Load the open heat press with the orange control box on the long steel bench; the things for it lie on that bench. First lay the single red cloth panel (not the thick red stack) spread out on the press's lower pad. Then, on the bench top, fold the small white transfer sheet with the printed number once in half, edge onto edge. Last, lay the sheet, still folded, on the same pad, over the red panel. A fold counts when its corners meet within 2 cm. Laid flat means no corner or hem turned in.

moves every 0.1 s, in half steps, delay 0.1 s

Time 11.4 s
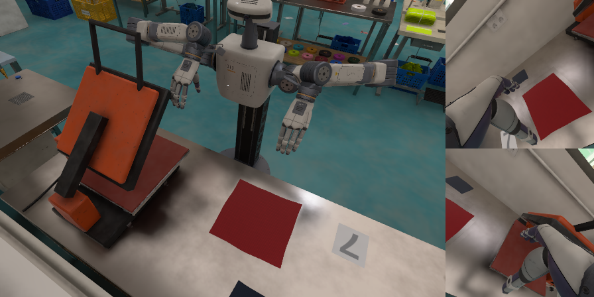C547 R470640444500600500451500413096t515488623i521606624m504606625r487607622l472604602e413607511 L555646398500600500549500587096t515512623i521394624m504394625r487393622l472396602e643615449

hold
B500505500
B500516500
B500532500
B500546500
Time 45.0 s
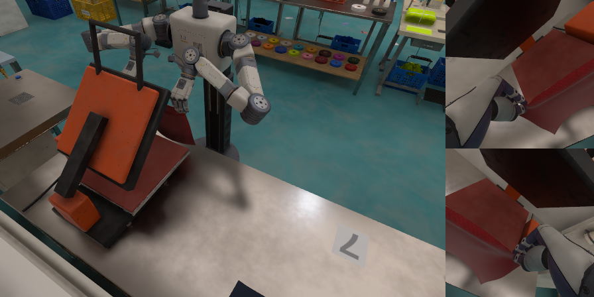C547 R402666491500600500451500413000t515541624i521552626m504547625r487547621l472549609e342635553 L455666460500600500549500587000t515457625i522447627m503452625r488453622l473451609e533651442

hold
hold
hold
hold
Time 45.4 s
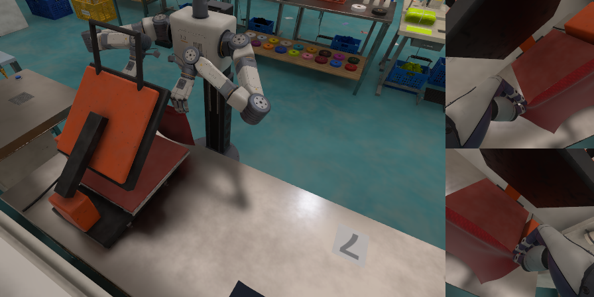C547 R402666491500600500451500413000t515541624i521552626m504547625r487547621l472549609e342635553 L455666460500600500549500587000t515457625i522447627m503452625r488453622l473451609e533651443

hold
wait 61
R491514488496500501500 L493514488496500501500e513492500
R481528473493500505500 L483528472493500505500e523482500
R471546455489500506500 L472546455489500506500e530476500
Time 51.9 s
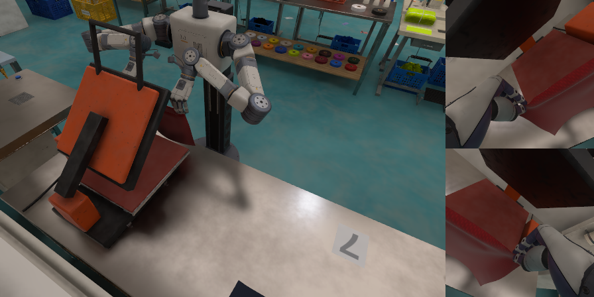C547 R401668490499600499451499413000t515541624i521552626m504547625r487547621l472549609e342635553 L455668459500600498549502587000t515457625i522447627m503452625r488453622l473451609e534651442

R464554443488500507500 L464556445488500509500e525492504
R460560438486500507500 L462562439486500509500
R459560436484500508500 L462562437485500510500
R461560436484498508500 L461560436486498507500
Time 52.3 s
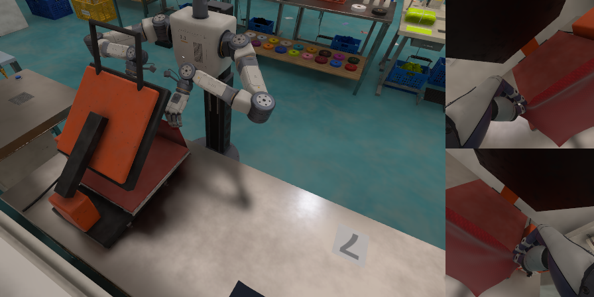C547 R394679479495599491451489413000t515541624i521552626m504547625r487547621l472549609e342641556 L447678448494599491549511586000t515457625i522447627m503452625r488453622l473451609e538650443

R460558434488498507500 L460558434488498507500e496538512
R459554430489500506500 L459554430489500506500
R457550426491500505500e509518484 L460552427491500505500
R459548426491500505500e511518479 L459548426491500505500
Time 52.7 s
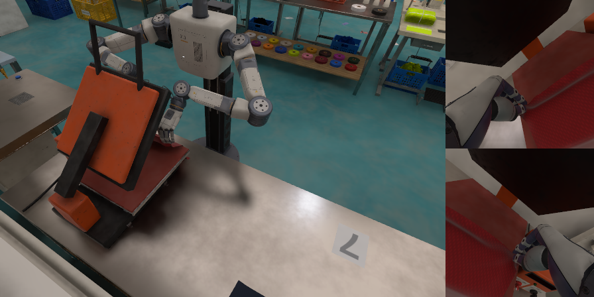C547 R385690465490598483452481414000t515541625i521552626m504547625r487547621l472549609e344647556 L439690434491598483548519586000t515457625i522447627m503452625r488453622l473451609e537656445

R459544426493500503500e512518476 L459544426493500505500
R456538422e516514468 L456538422497500503500
R455532421501500497500 L456532422502500499500
R464528437511500494500 L464530439511500494500
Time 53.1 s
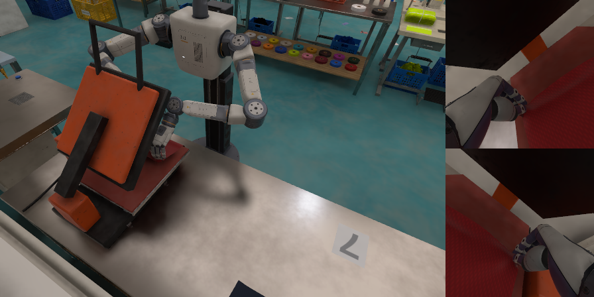C547 R377698450489597480453477415000t515541625i521552626m504547625r487547621l472549609e346651551 L431698420489597480548523585000t515457625i522447627m503452625r488453622l473451609e533659445

R479530461519500489500 L479532461520500490500
R495528491521500488500 L495528491524500489500
R507524508521500488500 L505524509522500490500
R507518514515500490500 L508518516516500492500
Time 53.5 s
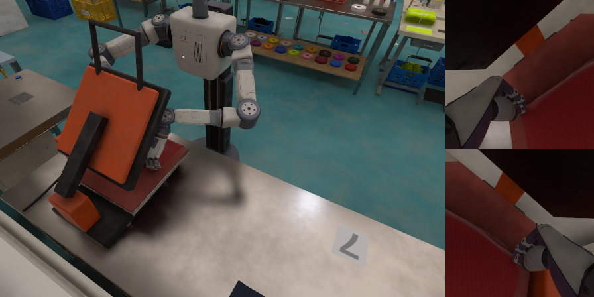C547 R374704444496600493452492413000t515541624i521552626m504547625r487547621l472549609e349650544 L428704414496600493549508587000t515457625i522447627m503452625r488453622l473451609e526659444

R506512511512500493500 L506514511511500494500
R502508506 L502508506505500496500
hold
hold
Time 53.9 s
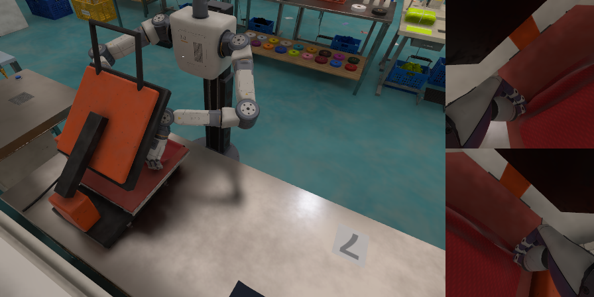C547 R375706446500600500451500413000t515541624i521552626m504547625r487547621l472549609e350650543 L429706416500600500549500587000t515457625i522447627m503452625r488453622l473451609e525659444

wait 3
R500504500 L501502497
hold
hold
L500502500
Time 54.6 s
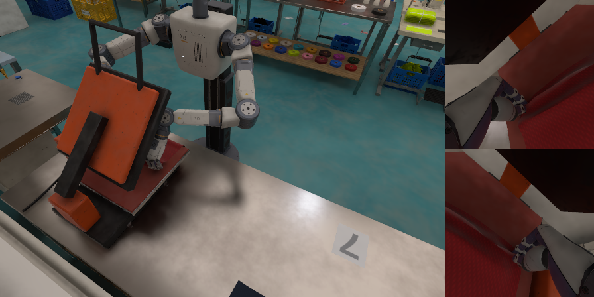C547 R375706446500600500451500413000t515541624i521552626m504547625r487547621l472549609e350651543 L429706416500600500549500587000t515457625i522447627m503452625r488453622l473451609e525659444

hold
hold
Rt505538479m502490494r500501500 Lt505462479m502510495
Rt503523488i499489495m501500497r499508501l498507501 L498504501502500499500t503477488i498512494m501500497r499492501l498494501
R497504499499502498500t501496498i500508499m500515500r499521502l498516501 Lt501505498i499492499m501485501r499481501l498480501
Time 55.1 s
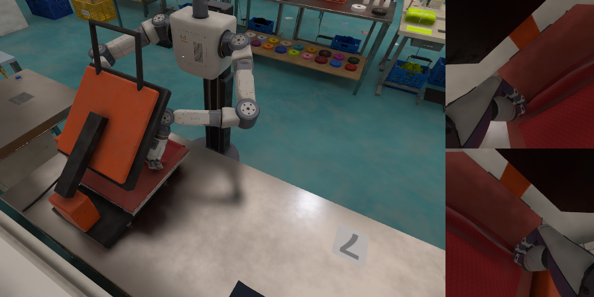C547 R375707446500600500451500413000t515541624i521553626m502547625r487548621l472549609e350651543 L429706416500600500549500587000t515457625i522446627m502452625r488453622l473451609e525659444

R497504497t500478500i500519500m500523501r498529502l500526500 L497504499t500523500i499482500m501475501r499478500l500473500
R496502495t500474501i499521499m501524501r501519500l502521499 L499502496t500528501i498479499m501482500r501481499l501480499
R498502494i499521499r502508498 L498502494t500521501i499482499m502485500r501489499
R497502493t500493500i500514498m501509499r501502498l501504499 L495502493t500508500i499488498m501493500r501494499l501496499
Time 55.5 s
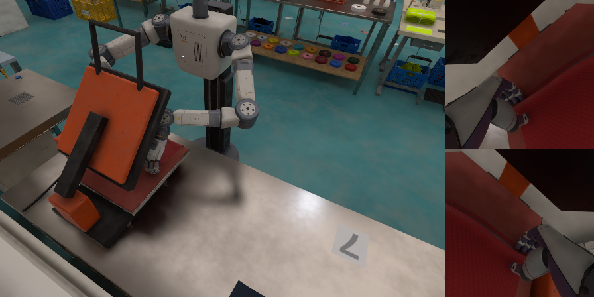C547 R375707446500600500451500413036t515521624i521572626m503571625r487575623l472575610e350651543 L429707416500600500549500587035t515479625i521428626m503429625r487428622l472424610e525660445

R495502491i500503500m501505500r500501499 L495500491t500501500i500493499m500497500
R495500491t500501500i501497501m500504500l500501500 L495500491i500499500m500499500
R495500491i500495501m500501500 L495500491i500504501
R495500491t500506500i500499500r500498500l500498500 L495502491
